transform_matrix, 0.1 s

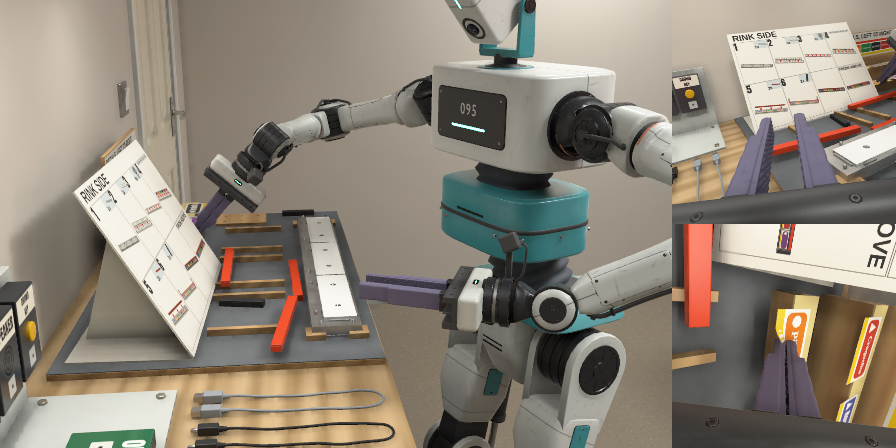R 566 -389 61, 62 -24 -75, 70 -27 66, 0. L 468 212 129, 70 -72 0, -72 -70 0, 24. Base. Camera 972 1128 531, -42 -86 -28, -90 44 -1
right matrix: 0.364 0.697 0.618 0.566 0.931 -0.271 -0.243 -0.389 -0.002 0.664 -0.748 0.061; gripper: 0.000
left matrix: 0.003 -0.716 0.698 0.468 0.002 -0.698 -0.716 0.212 1.000 0.003 -0.001 0.129; gripper: 0.024
base: 0.000 0.000 0.000

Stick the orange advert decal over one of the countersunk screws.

right matrix: 0.365 0.668 0.648 0.567 0.931 -0.263 -0.254 -0.388 0.001 0.696 -0.718 0.087
left matrix: 0.002 -0.716 0.698 0.465 0.003 -0.698 -0.716 0.213 1.000 0.003 0.001 0.130
